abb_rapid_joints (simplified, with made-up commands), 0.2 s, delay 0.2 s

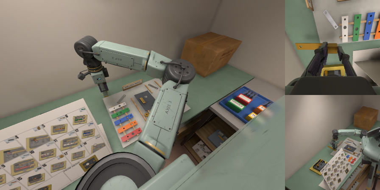R joints 63 102 -78 108 -75 97 -36, 686 -57 126, 1 0 -100, -99 12 -1, 29. Torso joints 617. Base. Head -30 48. Camera 224 -39 545, 58 -34 -74, -50 -87 0
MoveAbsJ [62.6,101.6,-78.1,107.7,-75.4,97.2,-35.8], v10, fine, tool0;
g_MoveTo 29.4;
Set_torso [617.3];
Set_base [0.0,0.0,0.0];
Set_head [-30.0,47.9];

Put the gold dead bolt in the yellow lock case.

MoveAbsJ [58.7,100.7,-77.3,108.1,-75.7,98.1,-48.8], v100, fine, tool0;
g_MoveTo 19.0;
Set_base [-0.1,0.0,0.0];
